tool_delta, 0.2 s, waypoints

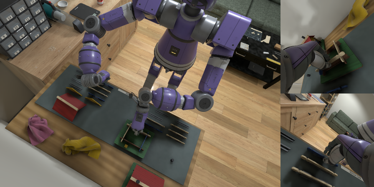R -142 926 561, 3 100 6, 45 -7 89, 14, tips 15 32 124, 23 61 126, 7 61 125, -10 40 66. L 83 895 242, 18 97 -18, 36 11 92, 0, tips 15 -38 125, 24 -51 125, 7 -54 125, -10 -43 56. Base. Camera 970, 9 88 46, 99 -11 0

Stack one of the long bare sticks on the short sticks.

R500500502500500500501t500500500i500500500m500500500r500500500 L501501501t501496499i499502499m500501500r500500500 B499500500
